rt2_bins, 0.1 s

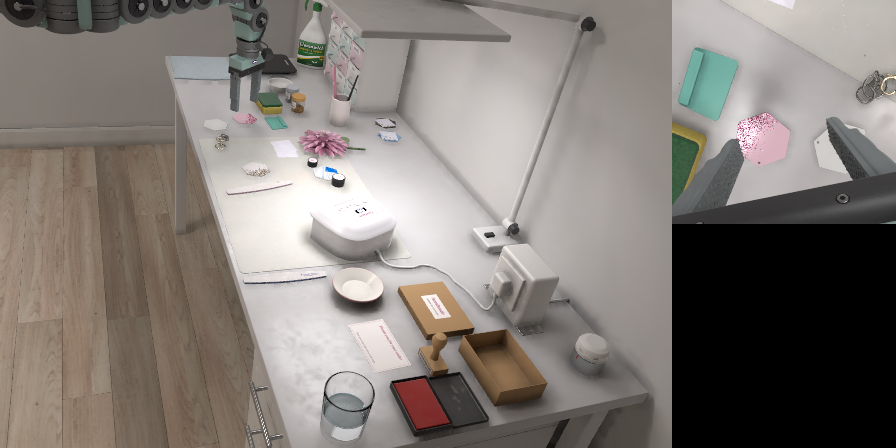R 717 208 72, 0 -1 -100, -77 -64 1, 84. Base. Camera 261 -1468 851, 36 75 -56, 93 -35 14

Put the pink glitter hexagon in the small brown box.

0 128 128 128 128 128 128 60 129 139 128
